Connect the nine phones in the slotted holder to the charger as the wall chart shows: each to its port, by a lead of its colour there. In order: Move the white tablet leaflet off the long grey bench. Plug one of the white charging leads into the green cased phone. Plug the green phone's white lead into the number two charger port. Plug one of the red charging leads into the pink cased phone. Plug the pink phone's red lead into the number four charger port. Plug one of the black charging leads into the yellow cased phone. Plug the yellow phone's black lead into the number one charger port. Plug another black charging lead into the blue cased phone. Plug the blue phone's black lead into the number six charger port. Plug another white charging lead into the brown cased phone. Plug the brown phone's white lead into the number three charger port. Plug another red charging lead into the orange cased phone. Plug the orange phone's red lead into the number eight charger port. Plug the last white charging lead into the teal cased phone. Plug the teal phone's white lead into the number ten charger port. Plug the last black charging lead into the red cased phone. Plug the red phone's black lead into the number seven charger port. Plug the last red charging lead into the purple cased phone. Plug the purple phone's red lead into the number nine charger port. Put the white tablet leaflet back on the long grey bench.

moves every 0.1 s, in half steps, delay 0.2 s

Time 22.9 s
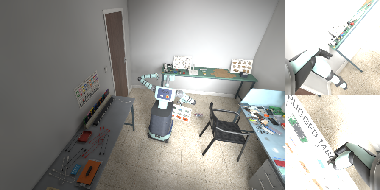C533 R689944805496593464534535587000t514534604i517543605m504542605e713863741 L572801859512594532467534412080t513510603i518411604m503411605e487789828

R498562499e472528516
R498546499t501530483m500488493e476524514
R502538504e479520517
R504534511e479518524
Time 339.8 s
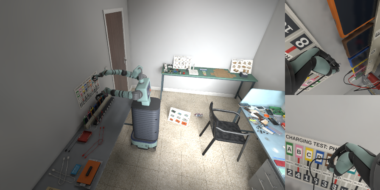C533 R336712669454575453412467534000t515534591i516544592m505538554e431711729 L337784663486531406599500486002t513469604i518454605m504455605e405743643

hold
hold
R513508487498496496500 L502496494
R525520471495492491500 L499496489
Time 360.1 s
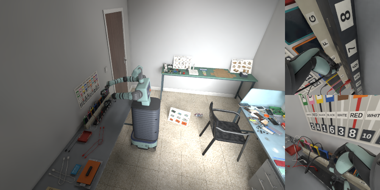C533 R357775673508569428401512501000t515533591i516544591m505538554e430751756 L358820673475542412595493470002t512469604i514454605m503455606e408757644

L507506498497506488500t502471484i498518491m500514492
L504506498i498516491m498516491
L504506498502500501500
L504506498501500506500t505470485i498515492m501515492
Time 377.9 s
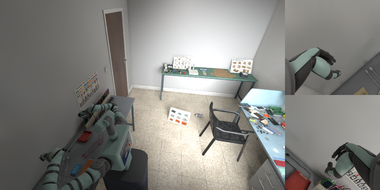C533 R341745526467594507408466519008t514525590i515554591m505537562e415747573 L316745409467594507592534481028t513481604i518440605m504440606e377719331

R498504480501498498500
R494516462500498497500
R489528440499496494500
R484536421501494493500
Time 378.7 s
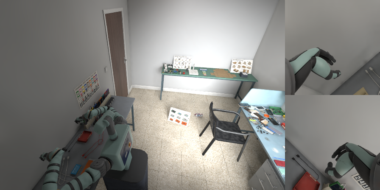C533 R336756506473596505405472515008t514525590i515554591m505537562e397751560 L315745409467594507592534481028t513481604i518440605m504440606e377719331

R480548397499490492500e443528424
R481548398499492492500e448528421
R481548398498492493500
R480548397498492493500
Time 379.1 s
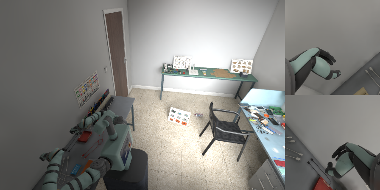C533 R330767483480598504403479508008t514525590i515554591m505537562e383756543 L316745409467594507592534481028t513481604i518440605m504440606e377719331

R480550400497492490500
R480556403497492490500
R481564408498490493500
R480572415498490493500
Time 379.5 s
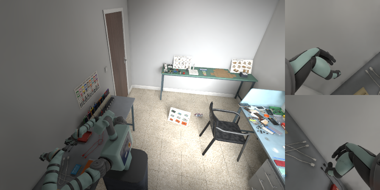C533 R325779460487599503401487503008t514525590i515554591m505537562e376761524 L315745409467594507592534481028t513481604i518440605m504440606e377719331

R482582427498492493500
R483588435497492495500
R483596441497492495500
R484598449498494493500
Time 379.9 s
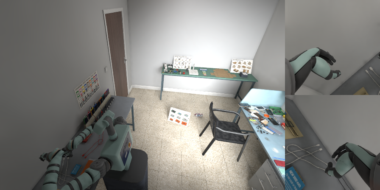C533 R321797441493600502400493497008t514525590i515554591m505537562e375767509 L315745409467594507592534481028t513481604i518440605m504440606e377719331

R485592455497494495500
R488580460497494495500
R492560471e509506456
R495540483498496499500e502494471
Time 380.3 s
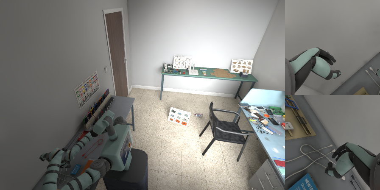C533 R317816431498600501400498492008t514525590i515554591m505537562e377772499 L315745409467594507592534481028t513481604i518440605m504440606e377719331

R497518495e501494486
R500502500e501498496
hold
hold
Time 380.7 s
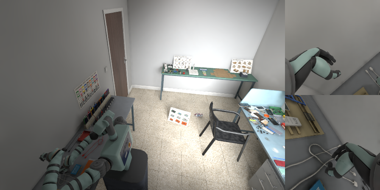C533 R316826426500600501401500490008t514525590i515554591m505537562e378772492 L316745409467594507592534481028t513481604i518440605m504440606e377719331

R503508492499502502500e500494484
R504520482500504500500e502488471
R505526481500504500500e503488464
R505528481500504500500e504490463
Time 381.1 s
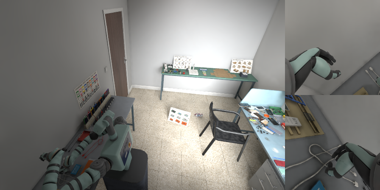C533 R316828424500600500400500491008t514525590i515554591m505537562e378771489 L316745409467594507592534481028t513481604i518440605m504440606e377719331

R503522487e508494468
R502518494e507498478
R503516500e505498484
R503514502e506500487
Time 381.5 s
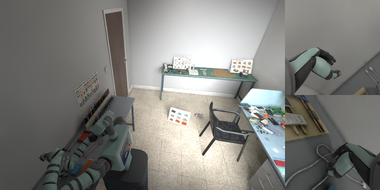C533 R316834420500600501400500493008t514525590i515554591m505537562e379769482 L315745409467594507592534481028t513481604i518440605m504440606e377719331

R503506502
hold
hold
hold
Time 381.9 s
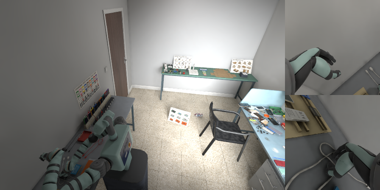C533 R316837420500600501400500493008t514525590i515554591m505537562e379769481 L316745409467594507592534481028t513481604i518440605m504440606e377719331

hold
Ri499500501
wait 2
Rt500504500i500495500
hold
Rt500504500
Ri500495500
hold
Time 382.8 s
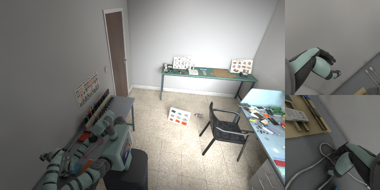C533 R316837420500600501400500493003t514528590i515550591m505537562e379769481 L315745409467594507592534481028t513481604i518440605m504440606e377719331

Rt500502500i500496500
Rt500503500i500496500
R503498502t500504500i500496500
R503500502t500504500i500496500
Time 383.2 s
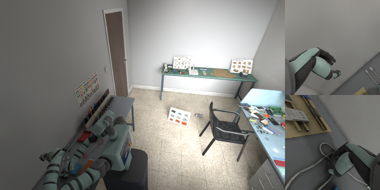C533 R316837420500600501400500493000t515530590i516546591m505537562e379769481 L316745409467594507592534481028t513481604i518440605m504440606e377719331

R503504502t500504500i501496499
R503506502t500500499i500499500
Rt500503499i500497499m500500499
R503508502t501504498i501496498m500500497
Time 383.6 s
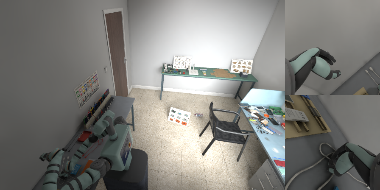C533 R316837420500600500400500493000t515532591i516544592m505537562e380769481 L316745409467594507592534481028t513481604i518440605m504440606e377719331

hold
Rm500500497
Rm500500497
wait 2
R504508501m500500497
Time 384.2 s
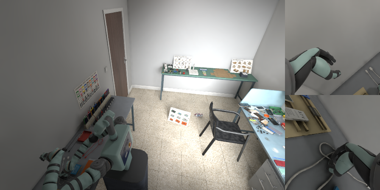C533 R316837421500600500400500493000t515532590i517544591m505537558e380770481 L316745409467594507592534481028t513481604i518440605m504440606e377719331

hold
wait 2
R503494500500500500500
R505488494498502499500
R504484482t500504498
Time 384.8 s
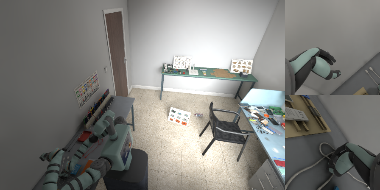C533 R316837421500600500400500493000t515532590i517544591m505537555e379770481 L316745409467594507592534481028t513481604i518440605m504440606e377719331

R502478471
R500462477498500503500e500474474
R499446492496502505500e485462503
R494434513496502505500e474464533
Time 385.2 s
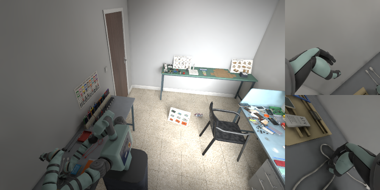C533 R315834415500600499400500494000t515532591i517544592m505537555e380766476 L315745409467594507592534481028t513481604i518440605m504440606e377719331

R489426533495504506500e470474558
R487424546493506509500
R485428552491506511500
R484432556490508513500
